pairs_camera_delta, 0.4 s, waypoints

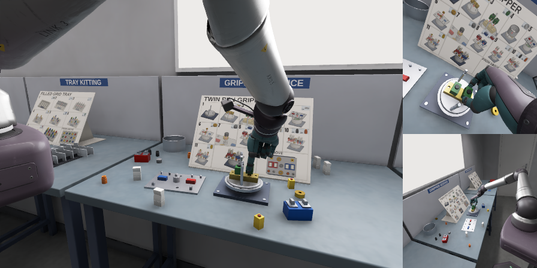R 142 91 612, -17 94 28, 34 -21 92, 11, tips 16 30 124, 16 66 125, 6 45 62, -10 42 56, -22 42 51. Base. Camera 311, 1 -97 -23

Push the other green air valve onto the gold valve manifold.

position x=-1 y=+8 z=+2 rotation rx=+0.0 ry=+0.0 rz=+0.0 grip=-11 thumb thumb_x=+4 thumb_y=+35 thumb_z=-16 index index_x=+6 index_y=-36 index_z=-17 middle middle_x=+0 middle_y=+0 middle_z=+0 ring ring_x=+0 ring_y=-1 ring_z=+0 little little_x=+0 little_y=+0 little_z=+0 | base forward=+0 left=+0 turn_left=+0.0
